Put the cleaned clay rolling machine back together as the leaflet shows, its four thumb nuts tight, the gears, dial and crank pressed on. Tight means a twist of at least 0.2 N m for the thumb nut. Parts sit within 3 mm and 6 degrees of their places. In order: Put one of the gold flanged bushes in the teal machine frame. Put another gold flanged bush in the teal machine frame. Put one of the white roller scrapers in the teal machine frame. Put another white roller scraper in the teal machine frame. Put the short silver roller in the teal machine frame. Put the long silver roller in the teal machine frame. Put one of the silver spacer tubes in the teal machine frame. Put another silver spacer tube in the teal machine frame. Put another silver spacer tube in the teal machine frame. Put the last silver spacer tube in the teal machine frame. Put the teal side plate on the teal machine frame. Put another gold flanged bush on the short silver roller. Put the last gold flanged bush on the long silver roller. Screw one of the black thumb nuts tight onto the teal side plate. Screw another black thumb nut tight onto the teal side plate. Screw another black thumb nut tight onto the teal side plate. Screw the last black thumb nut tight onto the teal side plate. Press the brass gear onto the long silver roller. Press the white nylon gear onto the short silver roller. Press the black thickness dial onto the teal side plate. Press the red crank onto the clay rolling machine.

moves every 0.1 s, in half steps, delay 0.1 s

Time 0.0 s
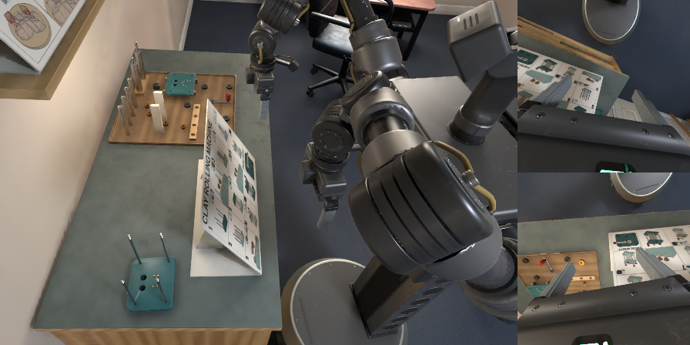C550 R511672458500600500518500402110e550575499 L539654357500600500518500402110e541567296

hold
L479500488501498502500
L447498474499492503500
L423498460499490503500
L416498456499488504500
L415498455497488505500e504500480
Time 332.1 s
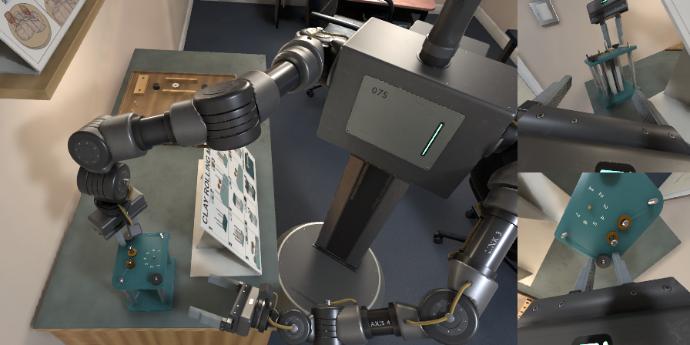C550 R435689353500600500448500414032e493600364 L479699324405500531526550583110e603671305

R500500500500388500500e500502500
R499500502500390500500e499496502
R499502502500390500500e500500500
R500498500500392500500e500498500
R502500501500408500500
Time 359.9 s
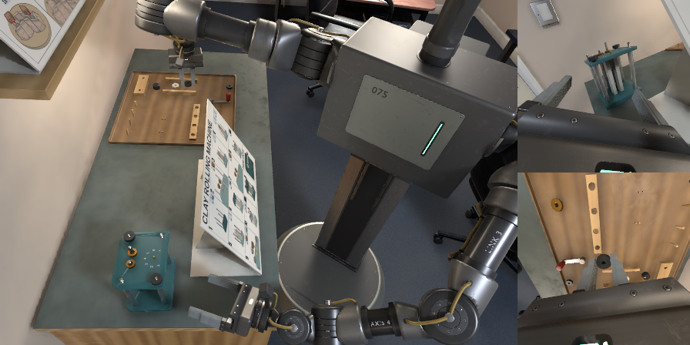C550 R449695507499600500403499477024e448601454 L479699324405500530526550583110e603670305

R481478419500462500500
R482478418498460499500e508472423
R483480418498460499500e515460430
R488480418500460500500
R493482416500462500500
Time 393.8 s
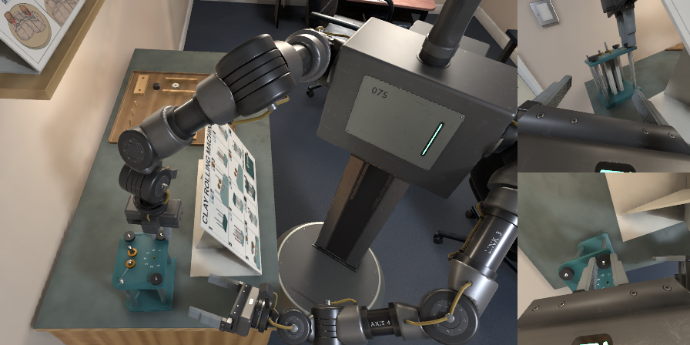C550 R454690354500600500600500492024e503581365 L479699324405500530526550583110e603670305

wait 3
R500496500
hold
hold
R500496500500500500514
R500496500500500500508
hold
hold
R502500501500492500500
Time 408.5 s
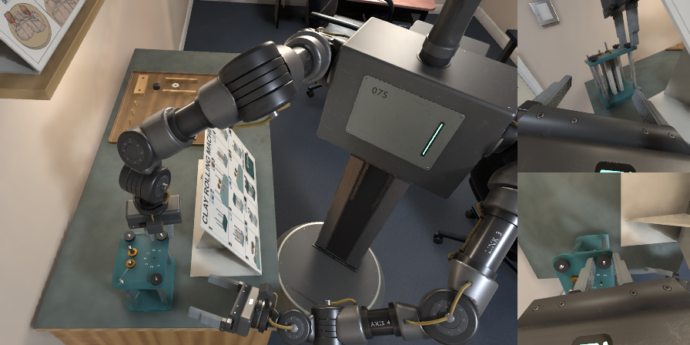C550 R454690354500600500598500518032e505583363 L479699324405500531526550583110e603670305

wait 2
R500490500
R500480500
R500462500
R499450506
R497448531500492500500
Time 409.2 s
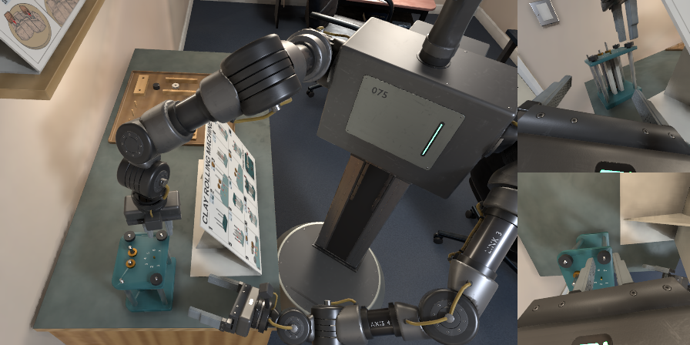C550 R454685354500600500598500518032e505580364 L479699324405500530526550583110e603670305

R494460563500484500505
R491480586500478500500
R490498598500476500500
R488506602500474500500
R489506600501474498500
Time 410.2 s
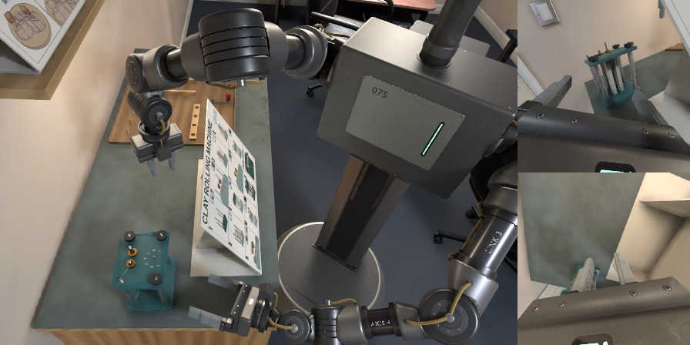C550 R449680398500600500584500554037e495574373 L479699324405500531526550583110e603670305

R494508602502474501500
R500508600502476501500
R504508600500476500500e442500553
R504512600500476500500
R505514603500478500500
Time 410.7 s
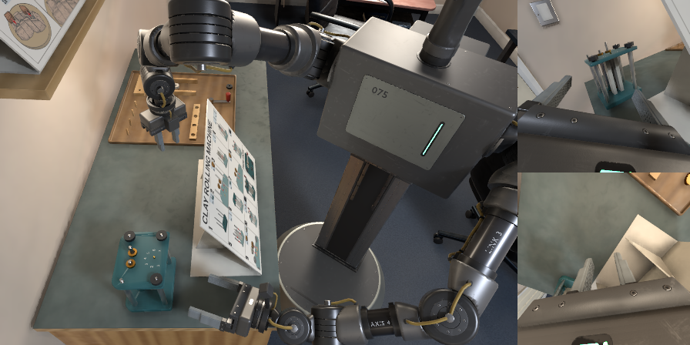C550 R449682424500600499570501572037e481575384 L479699324405500530526550583110e603670305

R506514601502478501500
R507510599502478501500
R508510600500478500500e448508578
R508510600500478500500
R508510600500478500500
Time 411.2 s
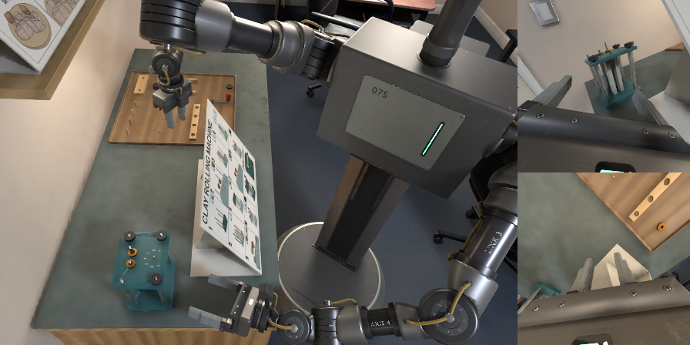C550 R450685450500600499554501584037e465578402 L479699324405500530526550583110e603670305

R506510601502478501500
R507512599503478499500
R509512598501478498500
R509510598500478500500e473514595
R508510600499478502500
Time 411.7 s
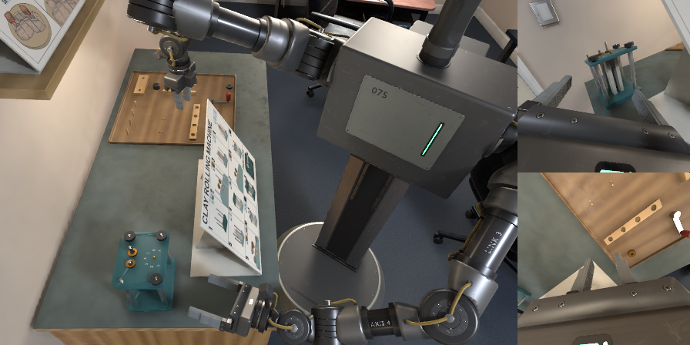C550 R452688476501600500537500593037e455582424 L479699324405500530526550583110e603670305

R508510602502478501500
R510512601502478501500
R515514600502480501500
R521516597500482500500
R529520594500484500500
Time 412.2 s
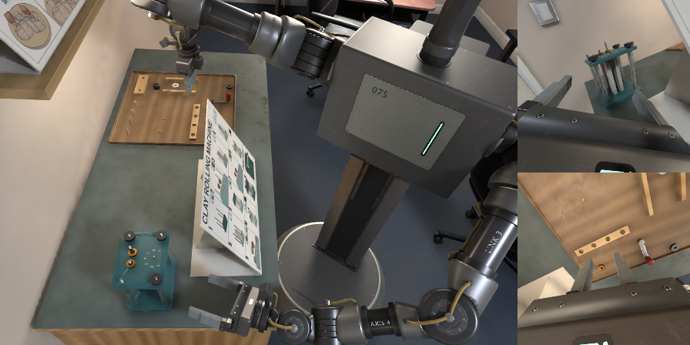C550 R455691502500600500518500598037e451588448 L479699324405500531526550583110e603670305

R537526590500486500500
R546530584502488501500
R553530578501490503500
R558530576499492502500
R560532577500494500500
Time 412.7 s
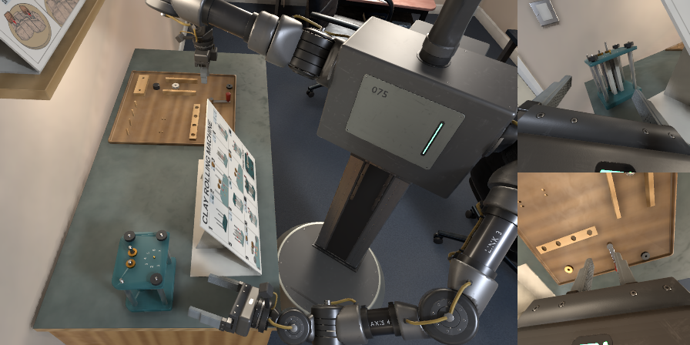C550 R465698524500600500507500600037e452598471 L479699324405500531526550583110e602670305

R561532579500494500500
R558532576502492501503
R559534574502492501500
R555538573502492501500
R542558553500494500496
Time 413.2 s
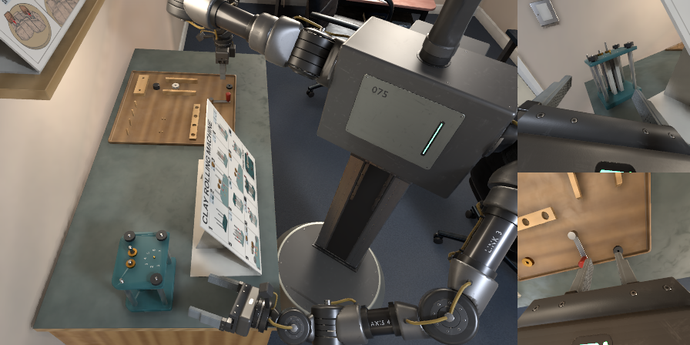C550 R481707544500600500500500600040e459611491 L479699324405500531526550583110e602670305

R527578534
R511578514
R503566503
R498544499
R499526497
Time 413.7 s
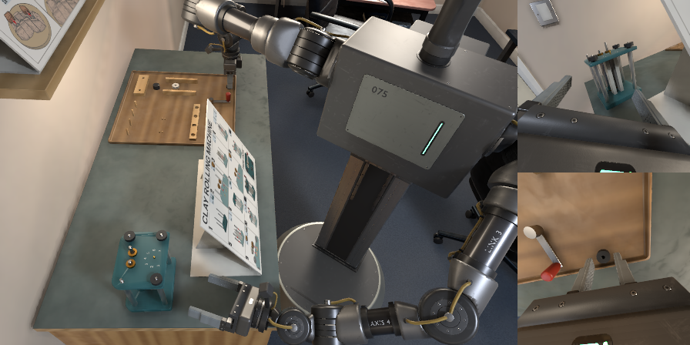C550 R485725550500600499498501600036e466622503 L479699324405500531526550583110e603670305

R501510498
hold
R500500500
hold
R500500500500502500495
R497500501500510500500
R497500501500518500500
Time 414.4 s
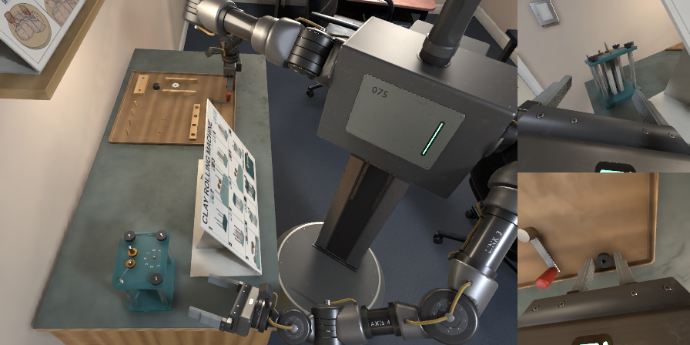C550 R485727550500600500499500600036e467623503 L479699324405500530526550583110e602670305

R497500501500522500500
R500500500500520500500
R500498500500514500500
hold
hold
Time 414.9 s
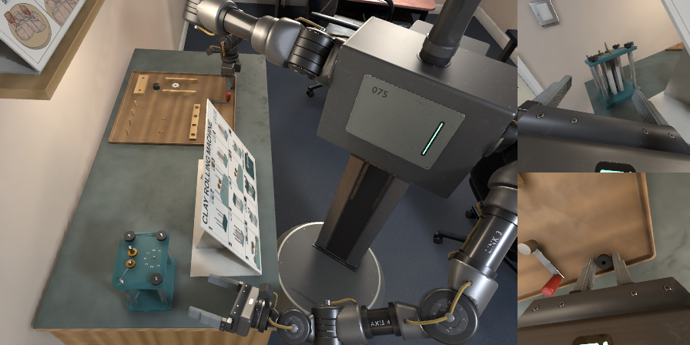C550 R485727551500600500514500599031e467623503 L479699324405500530526550583110e602670305

R500500500500500500468
hold
hold
hold
hold
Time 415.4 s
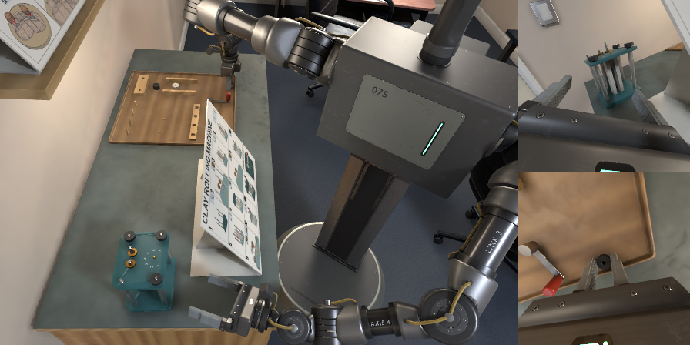C550 R485727551500600500515500599024e467623503 L479699324405500530526550583110e602670305

hold
R500494500
R500486500500498500500
R500470500500494500500
R500456500500488500500
R501440498500476500500
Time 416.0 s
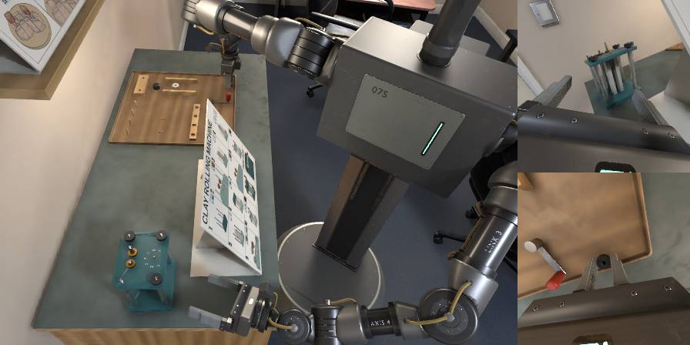C550 R485723551500600500512500599024e466622503 L479699324405500530526550583110e602670305

R500430496500466500500
R494426489500460500500
R486432476500460500500
R476446461498460499500
R467460446498460499500
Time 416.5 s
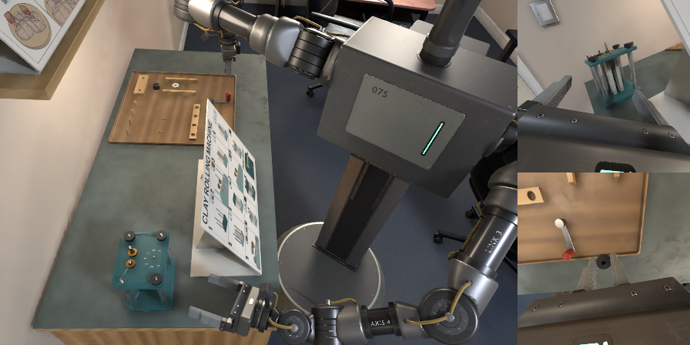C550 R483706547500600501481499598024e462615496 L479699324405500530526550583110e602670305

R464474438500460500500
R464482434500460500500
R464484434500460500500
R461482435498460499500
R460482437500460500500
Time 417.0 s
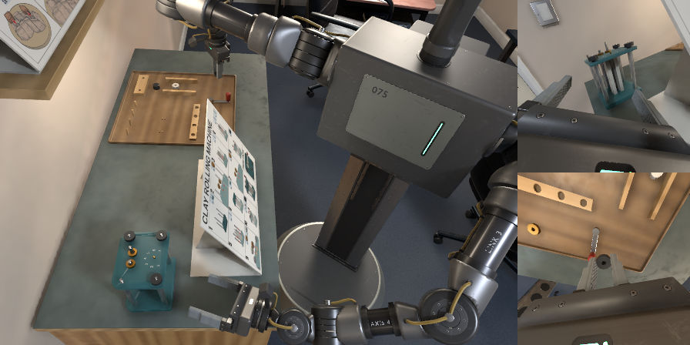C550 R473700531499600501447499585024e454606481 L479699324405500530526550583110e602670305

R459484434500460500500
R460486432500458500500
R462484433498460499500
R464484434500460500500
R463484436500460500500
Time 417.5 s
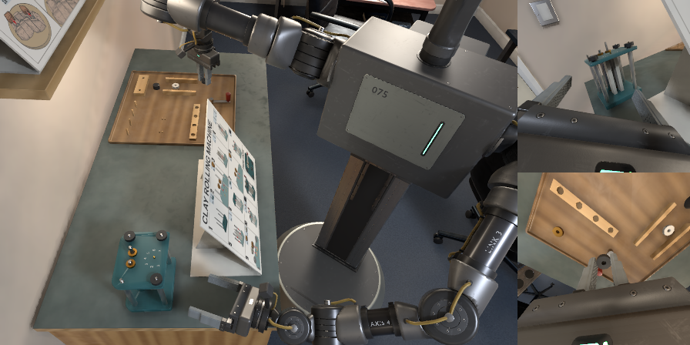C550 R463696514500600500421500561024e450598464 L479699324405500530526550583110e602670305

R461484435500460500500
R461482435498460499500
R462484433498460499500
R461484435500460500500e504480432
R464484434500460500500
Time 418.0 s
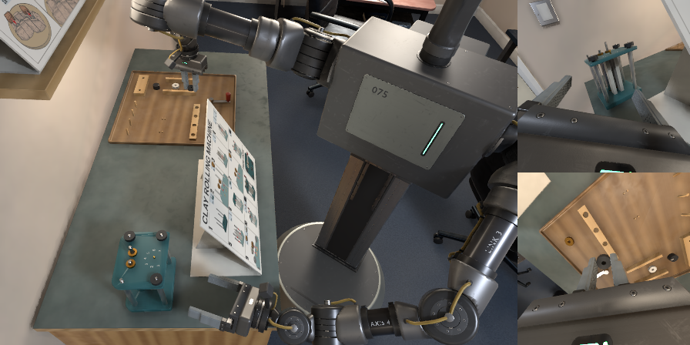C550 R453692497500600500404500529024e449594445 L479699324405500530526550583110e602670305

R466482433500460500500
R470484430500460500500
R472486429500460500500
R478488427500460500500
R481488424500460500500
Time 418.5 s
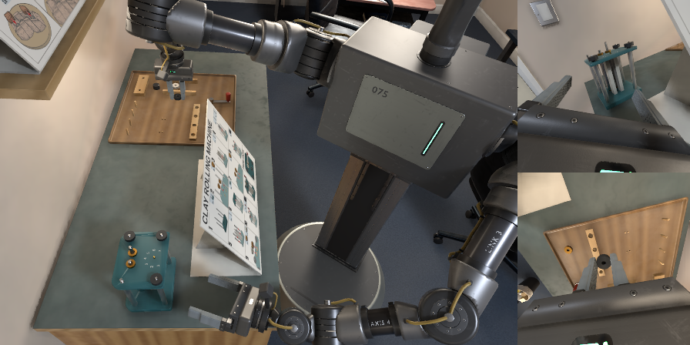C550 R445688479500600500400500493024e451590427 L479699324405500530526550583110e602670305

R485488426500460500500
R490488423498460499500
R494490423498460499500
R496492424500460500500
R497492422500458500500e535490435
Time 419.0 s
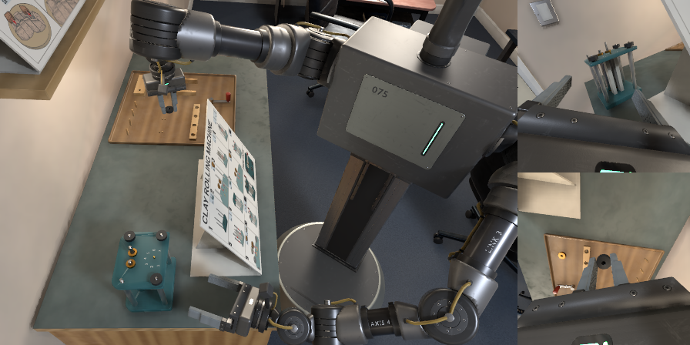C550 R442685460500600500409500458024e457589409 L479699324405500530526550583110e602670305

R500492421500458500500
R499490423499460502500
R499490423500460500500
R497490422498460499500
R498490420498460499500
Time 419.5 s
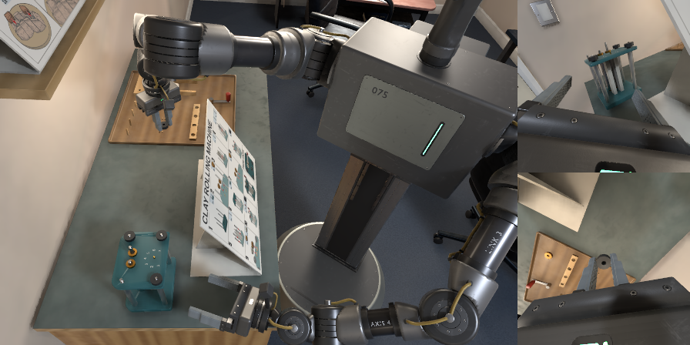C550 R442683440500600500430500428024e467587392 L479699324405500530526550583110e603670305

R500490421500460500500
R499492423500460500500
R499492423500460500500
R497492422499460502500
R497492422499460502500e543494462
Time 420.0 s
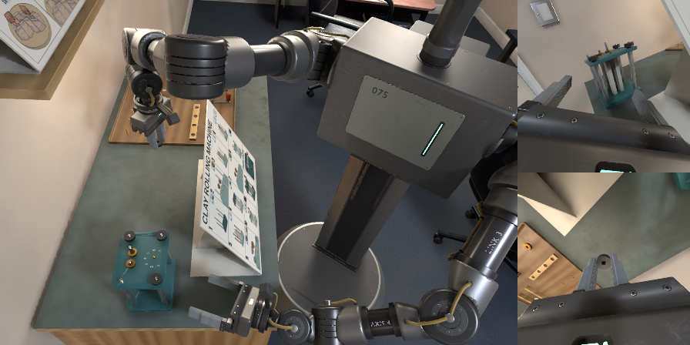C550 R441681419500600500460500408024e478587379 L479699324405500530526550583110e603670305

R498492420500460500500
R499490423500460500500
R501492424498460499500
R499490423498460499500
R496492424500460500500
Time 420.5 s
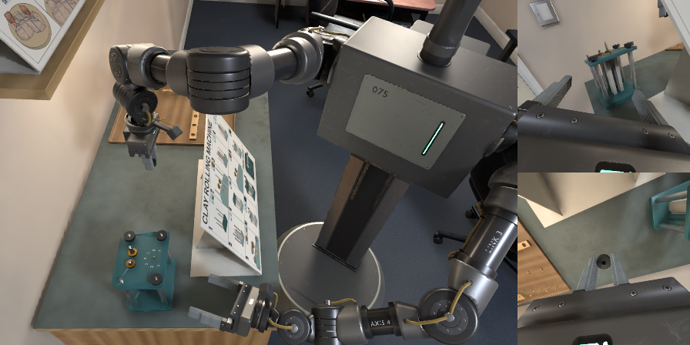C550 R441679399500600500495500400024e489587370 L479699324405500530526550583110e602670305

R498494425500460500500
R499496423499460502500e527492488
R497496422499460502500e522482494
R496496424500460500500
R496496424500460500500
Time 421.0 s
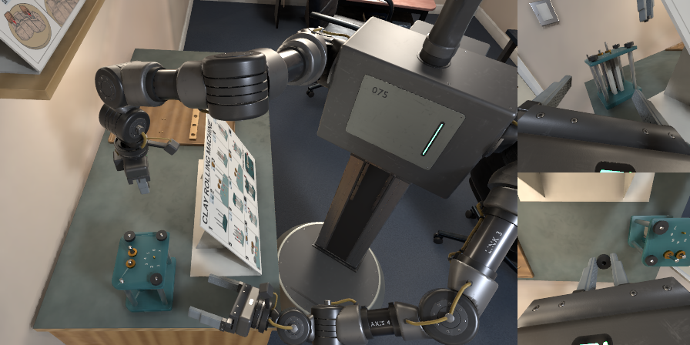C550 R440677379500600500531500405024e496586366 L479699324405500530526550583110e602670305

R495500421498460499500
R493500421497460501500
R493502421499460502500
R497502422500460500500e496512498
R496502424500460500500
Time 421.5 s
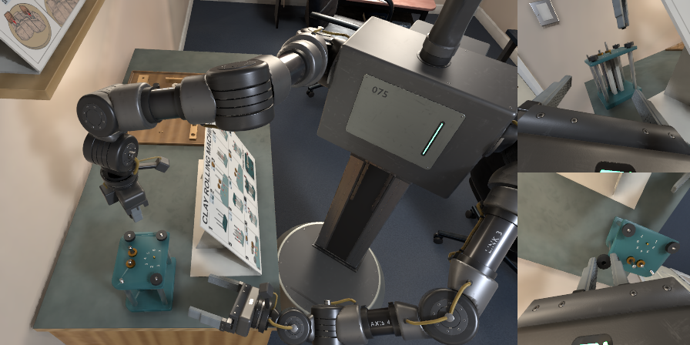C550 R439677359500600500563500422024e498589364 L479699324405500530526550583110e602670305

R494500425497460501500
R494500425497460501500
R494500423500458500500
R496502424500460500500
R494506423500470500500
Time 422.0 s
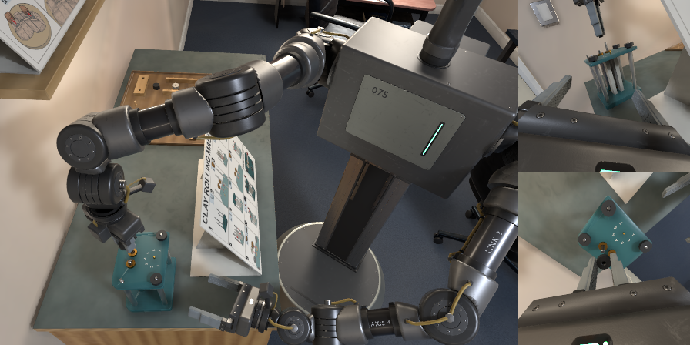C550 R438677340500600500587500450024e494594364 L479699324405500530526550583110e603670305

R495510426498482499500
R497520446
R497532472497498501500
R500530491
R502520496e498510499
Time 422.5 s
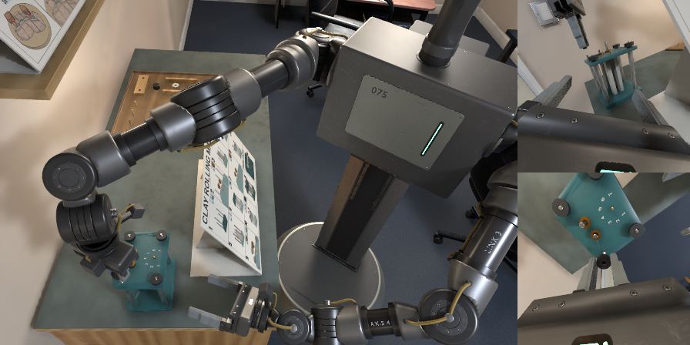C550 R437683326500600500592500460024e483603369 L479699324405500530526550583110e603670305

R501508498500500500500 Le502500501
Re499500502
hold
hold
R502502501
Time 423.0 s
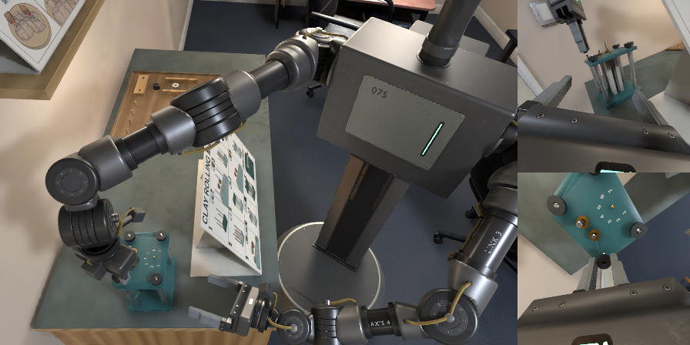C550 R437685326500600500592500460024e483604369 L479699324405500531526550583110e603670305

R502504501
R500506500
R500506500
R499508502
R500508500
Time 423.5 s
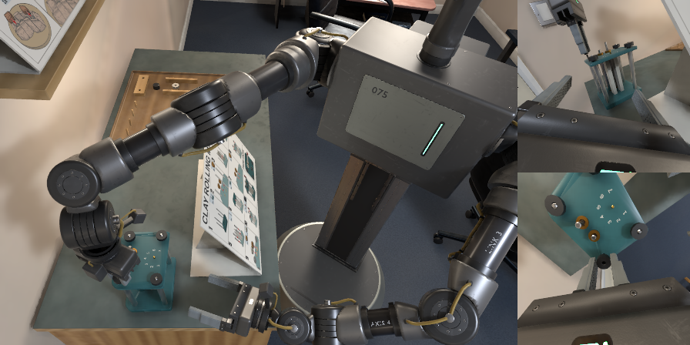C550 R437686326500600500592500460024e483605369 L479699324405500530526550583110e603670305

R500508500
R500508500
R500508500
R500508500
R500506500
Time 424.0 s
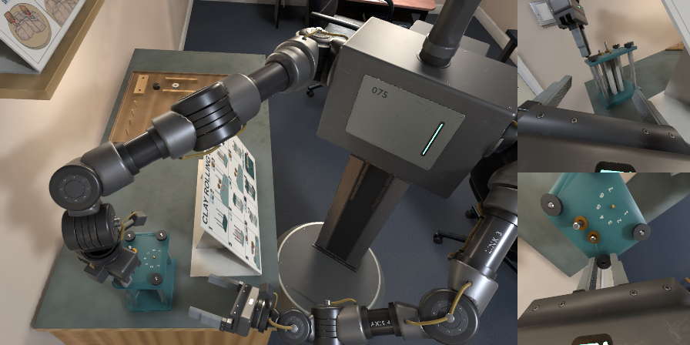C550 R437688326500600500592500460024e483607369 L479699324405500530526550583110e603670305

R500504500
hold
hold
R499502502500514500500
R499502502500534500500
R500504500500566500500
